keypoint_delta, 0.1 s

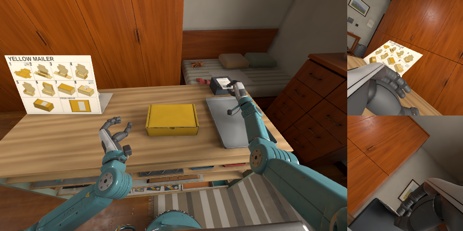R 334 432 616, -12 47 88, -7 -88 46, 3, tips 16 36 124, 21 54 126, 4 53 126. L -196 374 297, 27 25 93, 93 19 -32, 32, tips 15 -24 125, 21 -70 126, 4 -70 126. Base. Head -4 48. Camera 1332, 0 74 67, 100 0 0

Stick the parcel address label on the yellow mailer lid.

R500500500500496502500504498t500501500i500498500m500499500 L500500500504501499496499501t500500500i500499500m500500500 B500500500
